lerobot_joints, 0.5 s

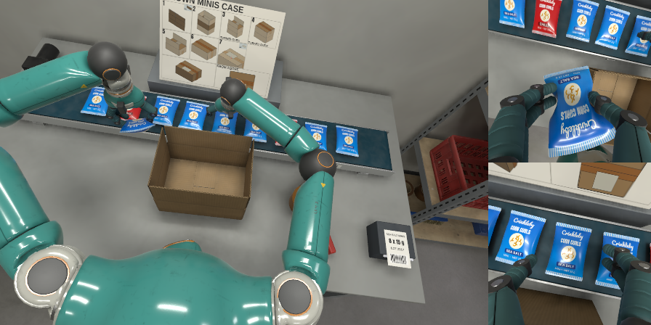R joints 105 38 -65 75 68 -81 136, 661 -34 929, 39 7 -92, 24 -97 3, 99, tips 0 -59 146, 12 58 147, -12 58 147. L joints 120 73 -67 105 -75 101 -21, 484 205 1072, 11 2 -99, 14 -99 0, 47, tips 0 36 146, 12 -27 147, -12 -28 147. Torso joints 415. Base. Camera 43 -62 1745, 47 -6 -88, 10 -99 11
{"right_j1.pos": 105.1, "right_j2.pos": 37.6, "right_j3.pos": -64.9, "right_j4.pos": 75.4, "right_j5.pos": 68.1, "right_j6.pos": -81.4, "right_j7.pos": 136.1, "right_grip.pos": 79, "right_thumb_x.pos": 0.0, "right_thumb_y.pos": -58.7, "right_thumb_z.pos": 145.7, "right_index_x.pos": 11.5, "right_index_y.pos": 57.6, "right_index_z.pos": 146.7, "right_middle_x.pos": -11.5, "right_middle_y.pos": 58.0, "right_middle_z.pos": 146.9, "left_j1.pos": 119.6, "left_j2.pos": 73.4, "left_j3.pos": -66.7, "left_j4.pos": 105.4, "left_j5.pos": -74.8, "left_j6.pos": 101.4, "left_j7.pos": -20.8, "left_grip.pos": 37, "left_thumb_x.pos": 0.0, "left_thumb_y.pos": 36.4, "left_thumb_z.pos": 145.6, "left_index_x.pos": 11.5, "left_index_y.pos": -27.2, "left_index_z.pos": 146.8, "left_middle_x.pos": -11.5, "left_middle_y.pos": -27.7, "left_middle_z.pos": 146.6, "t1.pos": 414.7, "forward.pos": 0.0, "left.pos": 0.0, "turn_left.pos": 0.0}

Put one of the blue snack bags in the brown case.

{"right_j1.pos": 105.2, "right_j2.pos": 37.6, "right_j3.pos": -64.9, "right_j4.pos": 75.4, "right_j5.pos": 68.2, "right_j6.pos": -81.4, "right_j7.pos": 136.1, "right_grip.pos": 79, "right_thumb_x.pos": 0.0, "right_thumb_y.pos": -58.9, "right_thumb_z.pos": 145.7, "right_index_x.pos": 11.5, "right_index_y.pos": 57.6, "right_index_z.pos": 146.5, "right_middle_x.pos": -11.5, "right_middle_y.pos": 58.3, "right_middle_z.pos": 146.9, "left_j1.pos": 121.4, "left_j2.pos": 57.7, "left_j3.pos": -65.8, "left_j4.pos": 108.6, "left_j5.pos": -69.7, "left_j6.pos": 99.8, "left_j7.pos": -8.3, "left_grip.pos": 35, "left_thumb_x.pos": 0.0, "left_thumb_y.pos": 35.2, "left_thumb_z.pos": 145.4, "left_index_x.pos": 11.5, "left_index_y.pos": -26.9, "left_index_z.pos": 146.4, "left_middle_x.pos": -11.5, "left_middle_y.pos": -25.6, "left_middle_z.pos": 146.1, "t1.pos": 414.6, "forward.pos": 0.0, "left.pos": 0.1, "turn_left.pos": 0.0}
